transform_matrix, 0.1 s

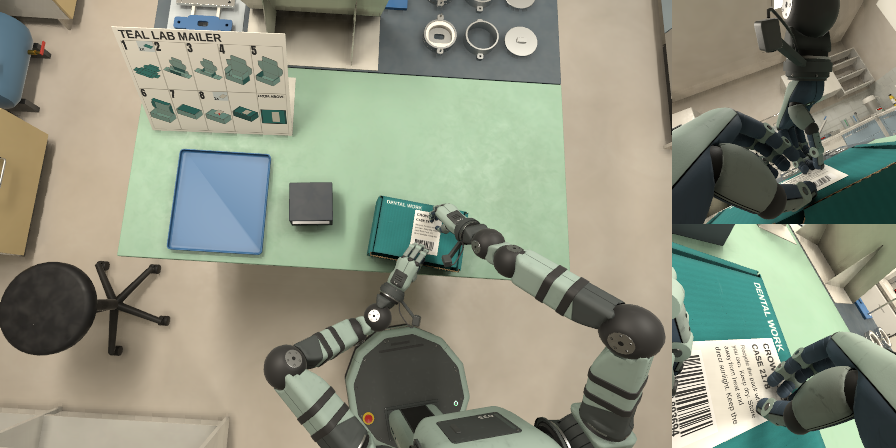R 593 -44 947, -1 8 -100, 96 27 1, 12, tips 13 27 105, 18 51 105, 3 51 105, -11 52 102. L 513 10 959, 49 -71 -51, -60 14 -79, 22, tips 14 -19 104, 17 -53 105, 3 -54 105, -11 -54 102. Base. Camera 453 266 1964, 17 -4 -98, -15 -99 1
right matrix: -0.274 0.962 -0.013 0.593 0.958 0.274 0.080 -0.044 0.081 0.010 -0.997 0.947; gripper: 0.012; thumb: 0.013 0.027 0.105; index: 0.018 0.051 0.105; middle: 0.003 0.051 0.105; ring: -0.011 0.052 0.102
left matrix: -0.629 -0.601 0.494 0.513 -0.693 0.144 -0.707 0.010 0.353 -0.786 -0.507 0.959; gripper: 0.022; thumb: 0.014 -0.019 0.104; index: 0.017 -0.053 0.105; middle: 0.003 -0.054 0.105; ring: -0.011 -0.054 0.102
base: 0.000 0.000 0.000

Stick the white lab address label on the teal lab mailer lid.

right matrix: -0.273 0.962 -0.023 0.592 0.958 0.274 0.079 -0.045 0.082 0.000 -0.997 0.942; gripper: 0.016; index: 0.018 0.052 0.105; middle: 0.003 0.058 0.108
left matrix: -0.589 -0.686 0.428 0.490 -0.705 0.177 -0.687 0.013 0.396 -0.706 -0.587 0.964; gripper: 0.019; thumb: 0.013 -0.022 0.104; middle: 0.003 -0.053 0.105
